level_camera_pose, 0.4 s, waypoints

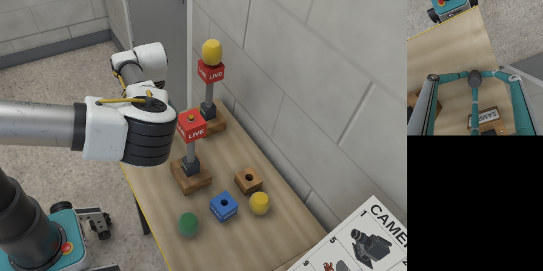R -116 839 698, 0 100 0, 40 0 92, 35, tips 0 -24 200, 20 12 199, -21 12 200. Camera 864, 3 77 63, 100 -3 0
R471710425500600500540500592035t500500500i500500500m500500500

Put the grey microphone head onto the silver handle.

R471710425500600500540500592014t500510497i489494497m511494496
